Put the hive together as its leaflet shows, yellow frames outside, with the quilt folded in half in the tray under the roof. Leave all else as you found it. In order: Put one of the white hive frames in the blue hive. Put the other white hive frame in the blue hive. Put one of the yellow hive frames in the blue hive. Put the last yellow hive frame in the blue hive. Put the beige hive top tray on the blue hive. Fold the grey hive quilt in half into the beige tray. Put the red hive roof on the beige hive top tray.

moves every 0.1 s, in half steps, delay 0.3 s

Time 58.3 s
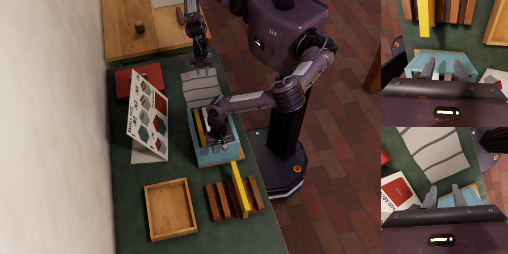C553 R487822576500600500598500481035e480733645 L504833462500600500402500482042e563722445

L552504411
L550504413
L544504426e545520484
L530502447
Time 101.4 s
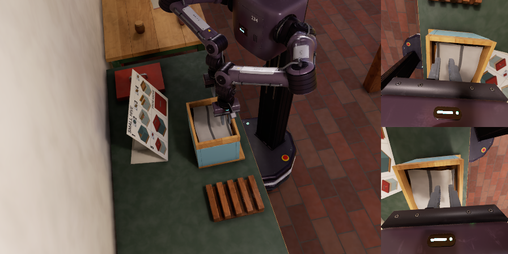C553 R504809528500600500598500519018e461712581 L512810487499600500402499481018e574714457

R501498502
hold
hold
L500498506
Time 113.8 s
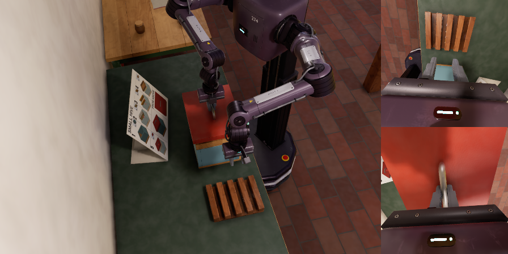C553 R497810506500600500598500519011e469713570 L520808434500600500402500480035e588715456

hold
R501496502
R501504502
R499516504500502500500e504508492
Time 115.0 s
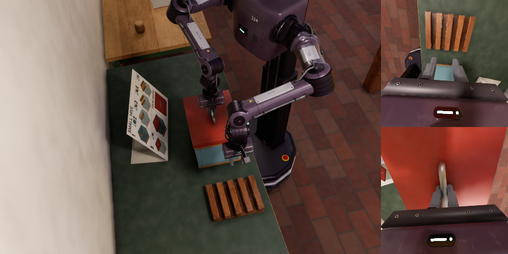C553 R497819506500600500598500518011e470718568 L520808434500600500402500480035e588715456

R499498504
hold
hold
R501496504
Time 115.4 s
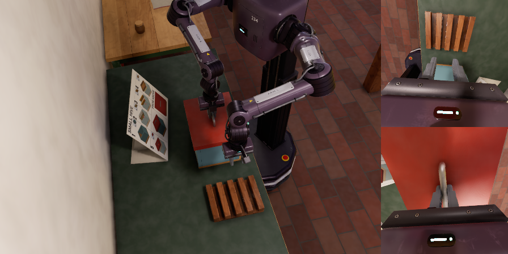C553 R497822506500600500598500518011e470720567 L520808434500600500402500480035e588715456

hold
hold
hold
R501498504500500500529
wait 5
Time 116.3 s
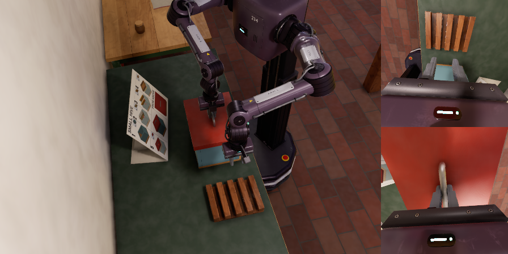C553 R497822506500600500598500518011e470720567 L520808434500600500402500480035e588715456

R499494503
R499484503
R499466504
R500438506
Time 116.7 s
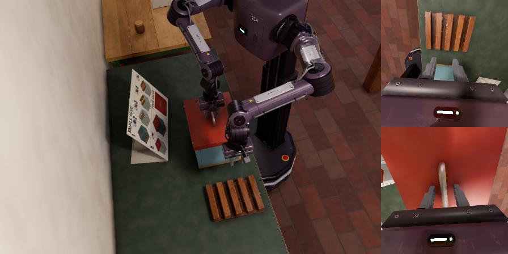C553 R497822506500600500598500518040e470720567 L520808434500600500402500480035e588715456

R494422514
R482420531
R467434550e474458552
R454458567e466468565
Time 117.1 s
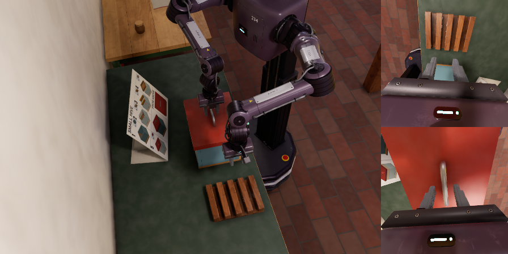C553 R497815506500600500598500518040e469715569 L520808434500600500402500480035e588715456

R449480577e461484571
R449494577e464492572
R456500566
R471500547500500500500
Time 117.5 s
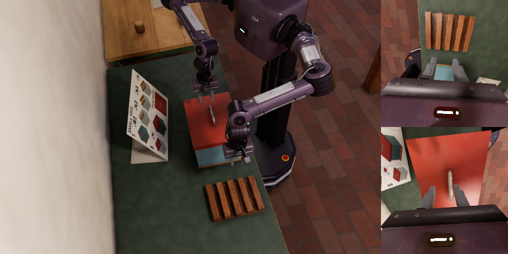C553 R490801516500600500598500518040e463707581 L520808434500600500402500480035e588715456

R485498526
R495498512
hold
hold
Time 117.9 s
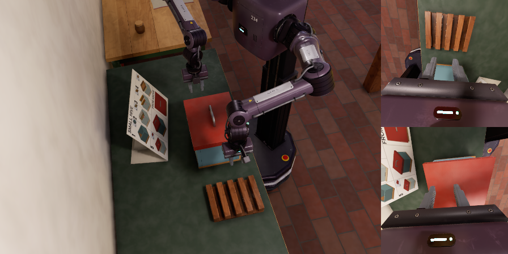C553 R480800529500600499598500518040e456705595 L520808434500600500402500480035e588715456

hold
hold
R499498504
R498500507
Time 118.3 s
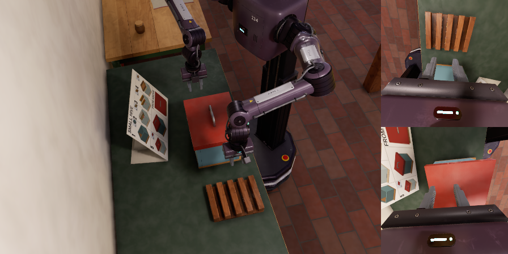C553 R480800530500600500598500518040e456705597 L520808434500600500402500480035e588715456

R498500507
hold
hold
hold
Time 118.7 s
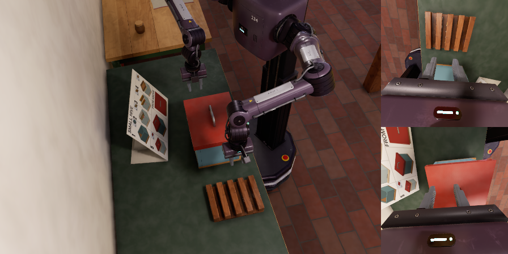C553 R479800531500600500598500518040e456705597 L520808434500600500402500480035e588715456

hold
hold
hold
hold
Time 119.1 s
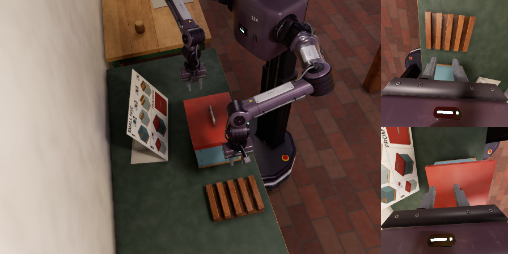C553 R479800531500600500598500518040e456706597 L520808434500600500402500480035e588715456

hold
hold
hold
hold
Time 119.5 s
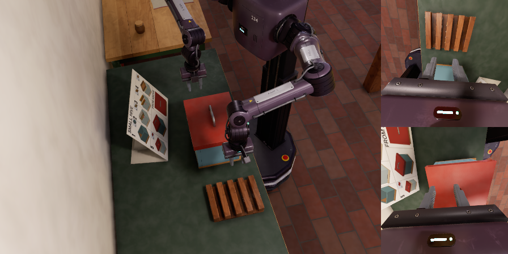C553 R479800531500600500598500518040e456706597 L520808434500600500402500480035e588715456

done
